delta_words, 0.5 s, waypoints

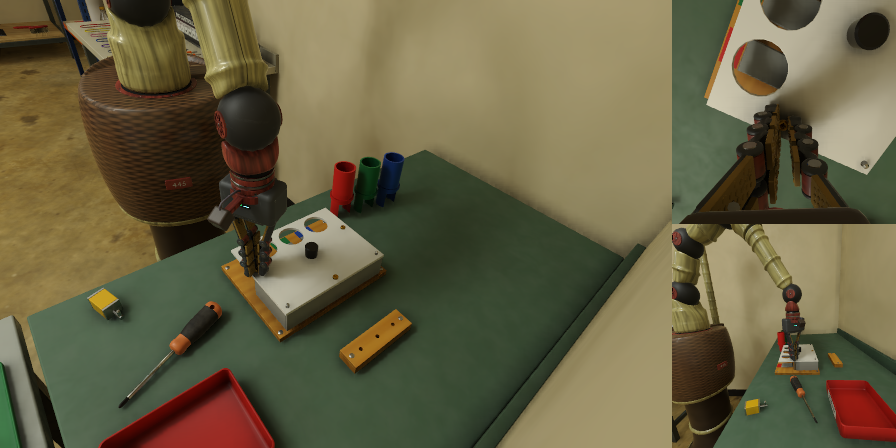R -97 497 464, -1 100 1, 93 1 -36, 7. Base. Camera 581, 6 64 76, 100 -9 0

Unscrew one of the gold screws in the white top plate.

R down 2 near 1 ccw 41 open 8 B501500500
